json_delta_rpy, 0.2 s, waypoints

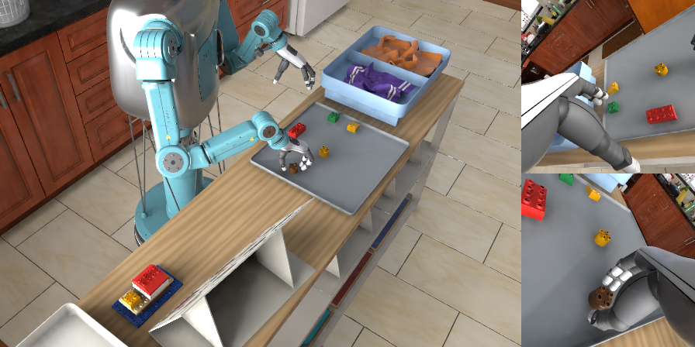R 457 -182 806, 0 0 -100, 91 41 0, 44, tips 15 17 124, 21 76 125, 4 77 125. L 404 65 950, 0 0 -100, -100 0 0, 96, tips 15 12 123, 21 -106 124, 4 -106 125. Base. Camera 554 -1336 1915, -12 70 -71, 98 20 3

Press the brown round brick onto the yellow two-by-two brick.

{"right": {"position": {"x": 1.0, "y": 0.2, "z": -4.0}, "rotation": {"roll": 0.0, "pitch": -0.1, "yaw": 0.0}, "thumb": {"thumb_x": 0.3, "thumb_y": -0.6, "thumb_z": 0.0}, "index": {"index_x": 0.0, "index_y": 0.2, "index_z": 0.0}, "middle": {"middle_x": -0.2, "middle_y": 0.0, "middle_z": -0.2}}, "base": {"forward": -0.1, "left": 0.0, "turn_left": 0.0}}
